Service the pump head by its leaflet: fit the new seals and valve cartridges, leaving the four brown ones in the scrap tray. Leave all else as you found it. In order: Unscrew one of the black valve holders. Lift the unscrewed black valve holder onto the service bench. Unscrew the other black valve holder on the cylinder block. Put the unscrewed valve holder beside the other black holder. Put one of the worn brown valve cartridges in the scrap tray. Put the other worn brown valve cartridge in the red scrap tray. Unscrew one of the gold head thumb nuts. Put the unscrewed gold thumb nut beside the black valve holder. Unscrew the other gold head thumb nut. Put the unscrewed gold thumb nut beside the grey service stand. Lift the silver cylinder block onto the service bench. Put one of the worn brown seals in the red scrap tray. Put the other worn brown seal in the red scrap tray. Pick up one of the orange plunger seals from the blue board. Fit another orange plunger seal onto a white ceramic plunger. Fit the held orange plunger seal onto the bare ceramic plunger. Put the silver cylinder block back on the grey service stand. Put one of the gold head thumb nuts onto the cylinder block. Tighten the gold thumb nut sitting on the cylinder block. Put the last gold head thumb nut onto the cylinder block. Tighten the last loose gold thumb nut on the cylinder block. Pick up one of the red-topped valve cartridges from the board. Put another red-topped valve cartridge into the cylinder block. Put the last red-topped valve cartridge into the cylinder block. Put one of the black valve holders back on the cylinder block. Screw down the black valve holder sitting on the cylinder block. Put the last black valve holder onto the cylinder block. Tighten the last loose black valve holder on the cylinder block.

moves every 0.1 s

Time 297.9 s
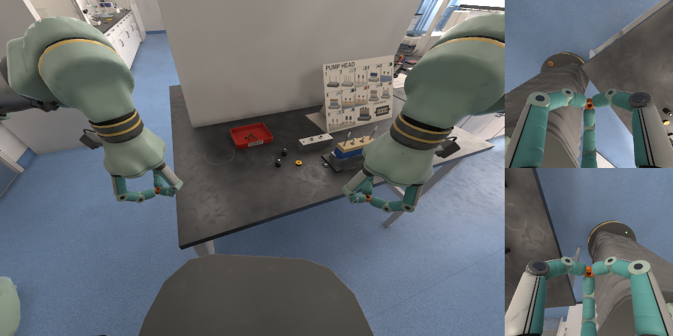C545 R556576302500600500469500405011t500487632i512507632m488507632e621535287 L451577307499600500477500597011t500514632i512494632m487494632e382533299 E503545

B503488513
B501494506
hold
hold
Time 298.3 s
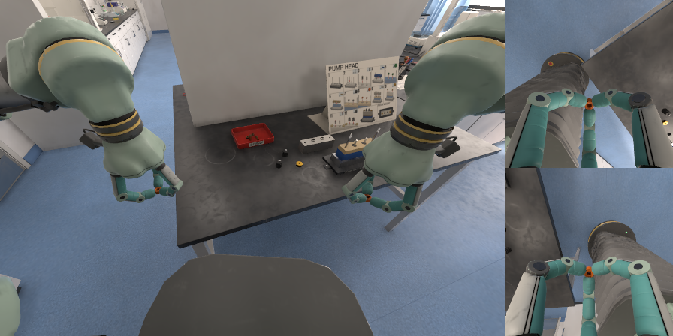C545 R556576302500600500469500405011t500487632i512507632m488507632e622535288 L451577307499600500477500597011t500514632i512494632m487494632e383533298 E503545

hold
hold
hold
B500499500
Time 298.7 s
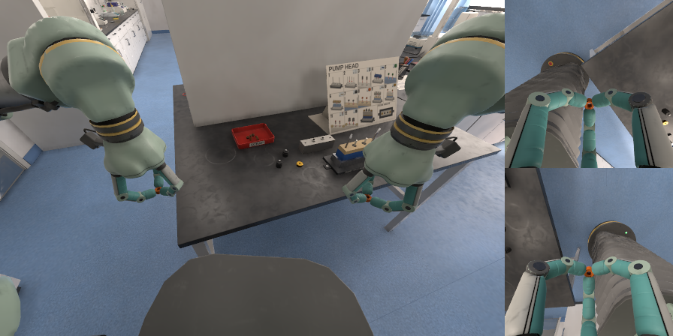C545 R556576302500600500468500405011t500487632i512507632m488507632e623535288 L452577307499600500477500597011t500514632i512494632m487494632e384533299 E503545

B503495500
Ri498498498 B506488500
B510480501
B514473501
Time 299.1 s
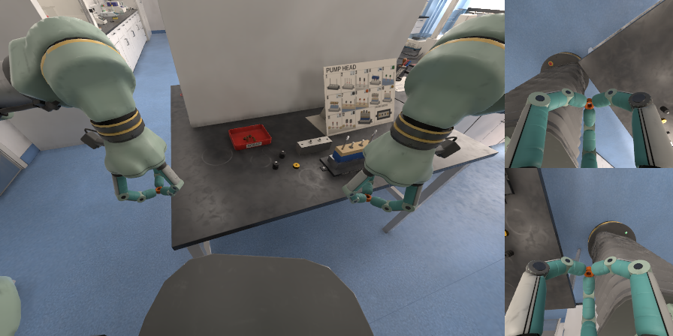C545 R557576302501600500468500405011t500487632i512506632m488507632e623535288 L452578308500600500477500597011t500514632i512494632m487494632e384533299 E503545

B518465501
B521459501
Lm502500500 B524453501
B527448501
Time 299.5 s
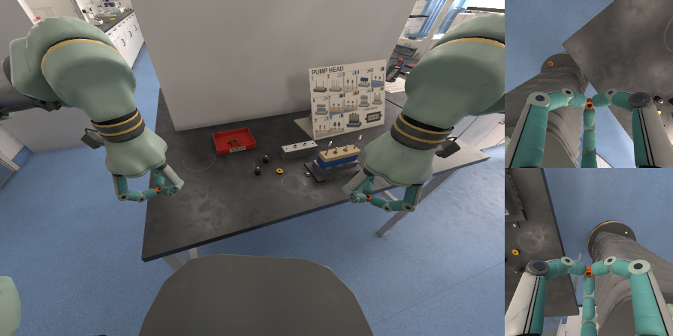C545 R557576302500600500468500405011t500487632i512506632m488507632e623535288 L452578308499600500477500597011t500514632i512494632m488493632e384533299 E503545

B529444502
B531441502
B532438502
Ri499500499 B533436501
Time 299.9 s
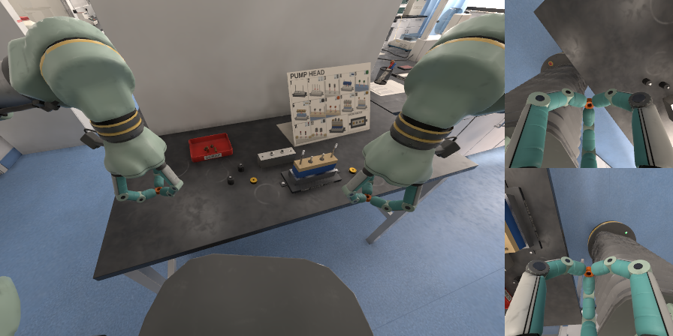C545 R556576302500600500468500405011t500487632i512506632m488507632e619535286 L452578307500600500477500597011t500514632i512494632m488493633e380533297 E503545

B533435501
B533436502
B532437502
B531440502
